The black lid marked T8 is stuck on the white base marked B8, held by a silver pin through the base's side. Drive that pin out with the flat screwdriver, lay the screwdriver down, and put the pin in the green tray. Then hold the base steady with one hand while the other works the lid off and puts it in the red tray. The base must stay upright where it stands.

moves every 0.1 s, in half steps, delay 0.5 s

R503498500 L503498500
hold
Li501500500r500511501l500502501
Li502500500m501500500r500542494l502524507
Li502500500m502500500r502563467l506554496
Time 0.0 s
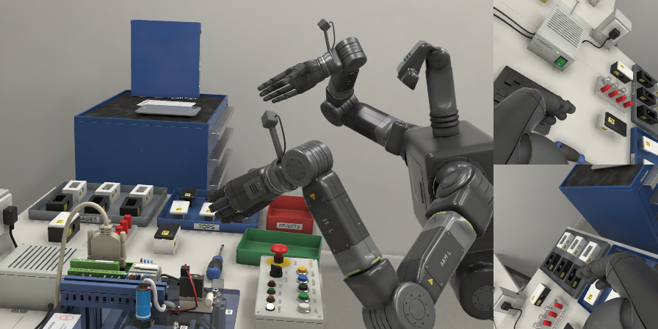C515 R520555658426536444453531582096t515488623i521606624m504606625r487607622l472604602e577578724 L500595549490535593587457525096t515512623i521394624m504394625r487393622l472396602e571630491

Lr503549448l507560468
Ll505537455
Ll501510466
hold
Lr500500498l500498495
R499506501e494512500 L500506500r500499496l501499497
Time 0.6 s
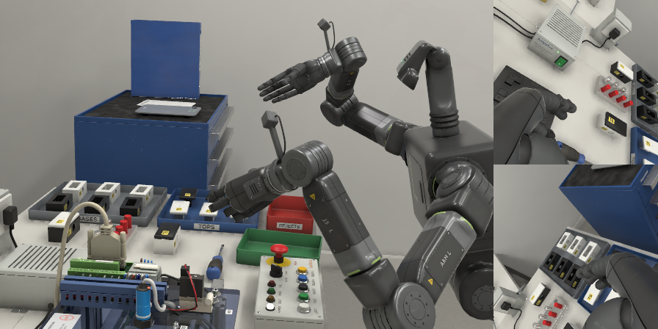C515 R520555658426536444453531582096t515488623i521606624m504606625r487607622l472604602e577578724 L500595549490535593587457525096t515512623i523395624m506394625r489458589l477452596e571630490

R496524501e483530497 L499524501e500516489
R493546501500500497500e473552495 L496546501500500497500r500500498l500500499e500532480
R494556500e469560497 L496556501r500500499e500542477
R500554500e470560498 L500554500e502544479
R506546500e473554498 L504546501e500540477
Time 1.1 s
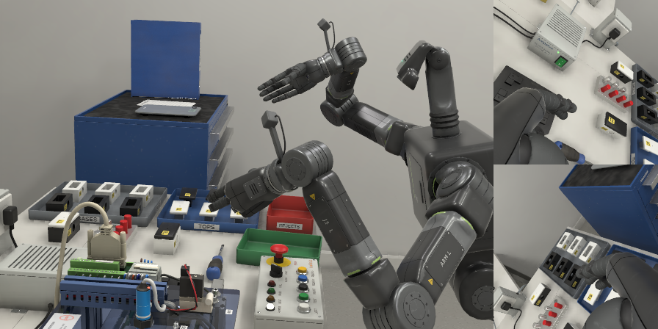C515 R520556658426536444453531582096t515488623i521606624m504606625r487607622l472604602e577578724 L500595549490535593587457525096t515512623i523394624m506394625r490460569l479461561e571630490

R508534500e472544497 L508532500e496534476
R511516500500500503500e470532493 L508514500500500503500e489522477
R511498500 L507496499e496504484
L506490500e502494493
hold
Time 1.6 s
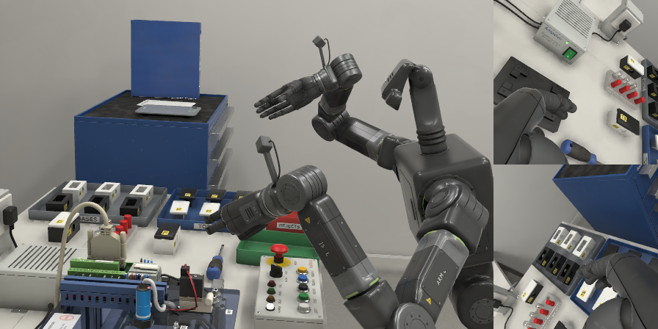C515 R518569658426537444453532582096t515488623i521606624m504606625r487607622l472604602e570593724 L498609549491536593586456525096t515512623i523394624m506394625r490460566l479461560e572640485

R503504503500500500500
R499504501 L499502501500500500500
Rt500501501i500499501m500498500r500498500l500499501 Lt500498500i500505501m500502500
R503498500504502496500t500507501i500493501m500493500r500493500l500495503e501488499 L504496501494498500500t500493501i500510501m500507500
R508498503510504490500t500509501i500488501m500488500r500488500l500492504e510470499 L514490503486494500500t500488501i500514501m500512500
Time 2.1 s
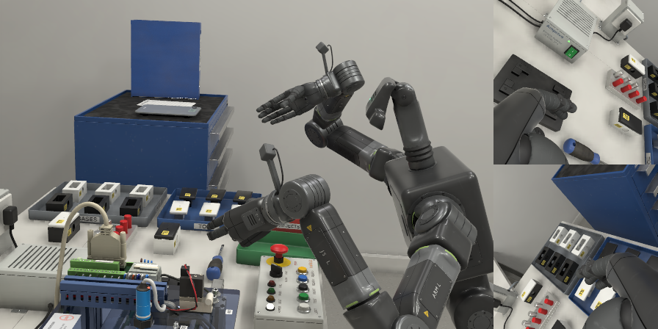C515 R521570658426536444453531582096t515488623i521606624m504606625r487607622l472604602e566595723 L500610549490536593587457525096t515512623i523394624m506394625r490460566l479461560e571641481

R510500504517508483500t500508501i500493501m500489500r500489500l501492504e524446499 L521484505476488501500t500486501i501512500m500512500e494482494
R511502506523510478500t500506500i500495500m500495500r500495500l500498501e538426499 L525478509470484501500t500488500i501511500m500512500e479452495
R513504507524512473500t500504501i500499500m500501500r500498500l500498501e545418495 L528478512466482500500t500489500i500510500m500512500
R511506509526512472500t500516501i500492500m500497500l500498501e544420488 L528480509465482498500t500494500i500505500m500511500
R507504507526510472500t500501500i500501500m500499500e540424481 L527476510465482498500t500495500i500504500m500505500e462436509
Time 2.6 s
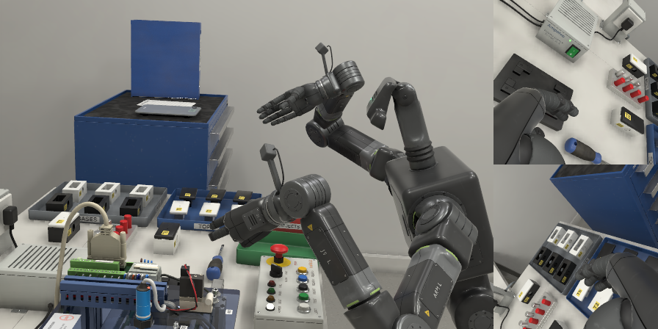C515 R520571658426540446455530584089t515494624i521598625m504599625r488599622l472599605e567593723 L500610549489540591586458529087t515505624i523405626m506401625r490460566l479461560e570640481

R503510503524508471500t500511500i500495501m500496500e530434476 L527478510465484498500t500498500i500501500m500501500e466426511
R494518503523502469500t500494499i500502500m500499500e515450472 L525480512463484497500t501486499i499507499m500505499r500500498l500500498e466424514
R486522500523498469500m500501500e500464472 L522482514463486497500t500498500i500501500m500501500r499500500l501500500e464422524
R473532495520490469500m500501500e490476473 L521484519463486494500i500499500r500500501e464418526
R462540490516484471500e478490477 L520486520463488491500r500500501l500500501e480402522
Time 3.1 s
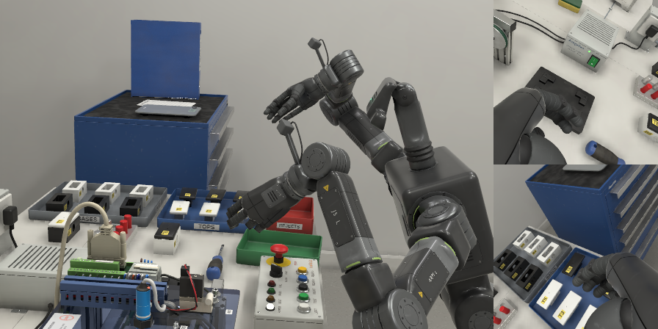C515 R523574660434566464469519593068t515508625i521590626m504592625r488593622l472594607e578573720 L506606551476564573580470552056t515490624i524418626m506418625r490460566l479461560e563626481

R449546485512476475500 L517488523463490488500e497384520
R441552482507470479500t500499500e475510491 L515490521462492487500e508378526
R437554481504464484500e462532495 L510496524463494485500e501390535
R434552478500462492500e459540501 L502500528465500484500e498404549
R434552478497462497500 L494510534468506478500e488426554
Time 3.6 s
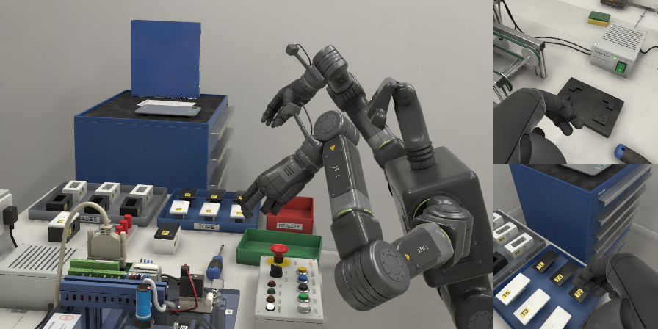C515 R518582660456586476469510594075t515502624i521592626m504592625r488593622l472594607e578565714 L511603553472584546571486569051t515486624i524420625m506420625r490460566l479461560e556605486

R434548478497462503500 L487516535469512477500e487438555
R435544477496460504500 L480522537476518478500e488450551
R437544475494460506500e469550505 L474526536480524480500e484470544
R437542475496462507500e470552504 L470530535486530480500e477492534
R438544477496462510500 L466536536490534481500
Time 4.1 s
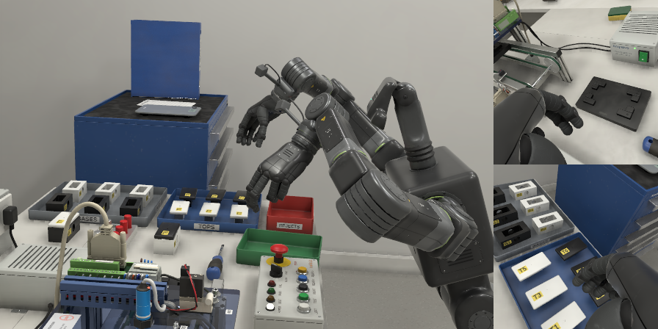C515 R502596654476592469443512581076t515501624i521592626m504592625r488593622l472594607e569572713 L513604559484597516568499573052t515487624i524420625m506419625r490460566l478461560e556579496

R438540477494462511500 L463536533495536486500
R441538477496462513500 L463538533497538489500
R442536475494464514500 L463536531499538490500
R442536475496464516500 L461536529502538493500
R440536475496464516500 L463536528504538493500
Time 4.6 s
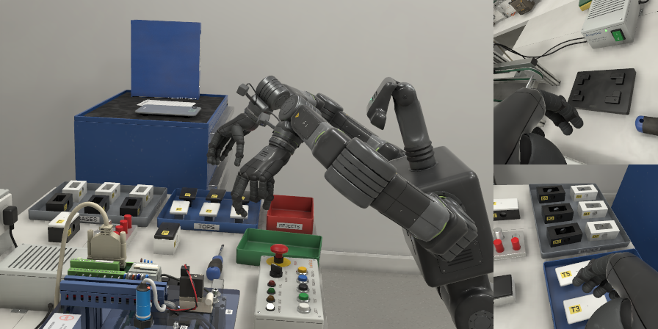C515 R486608648485590459418512556076t515501624i521592626m504592625r488593622l472594607e561583713 L506612567504600501583496556052t515487624i524420625m506419625r490460566l478461560e551572507

R440536475496464516500 L461536526506538494500
R441536474493464515500 L461536526504540496500
R442538475493464515500 L463536525506540497500
R452550474496470513500 L469548522506534497500
R465566473496478510500 L476562518504526496500
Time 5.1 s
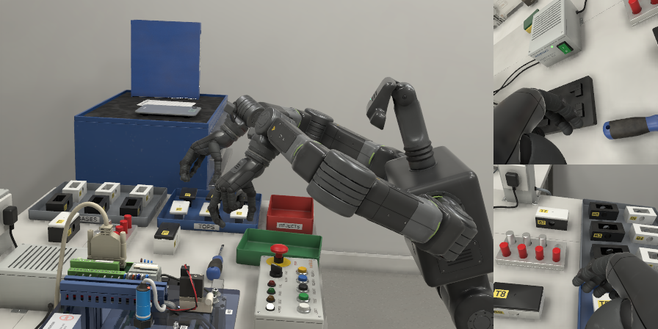C515 R470618642491588453404504526076t515501624i521592626m504592625r488593622l472594607e555594711 L496622575513599497596488526052t515487624i524420625m506419625r490460566l478461560e544579510

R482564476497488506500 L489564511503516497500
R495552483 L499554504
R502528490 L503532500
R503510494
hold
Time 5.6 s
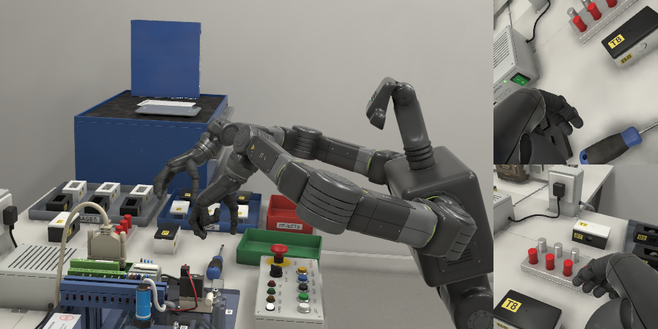C515 R457631635496585447400494499076t515501624i521592626m504592625r488593622l472594607e548606705 L487634581517599496598483495052t515487624i524420625m506419625r490460566l478461560e540589511

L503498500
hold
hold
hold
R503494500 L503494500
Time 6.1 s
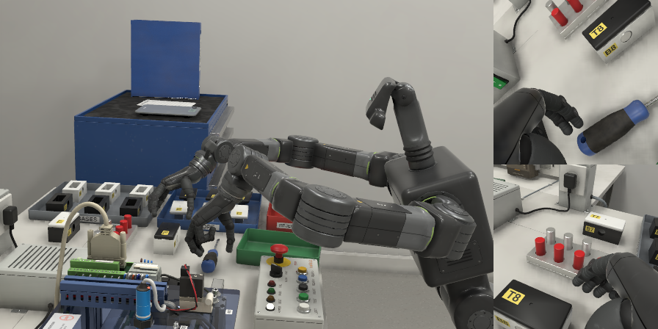C515 R456639632496585447400493497076t515501624i521592626m504592625r488593622l472594607e547610704 L487641582517599496598483492052t515487624i524420625m506419625r490460566l478461560e539593510

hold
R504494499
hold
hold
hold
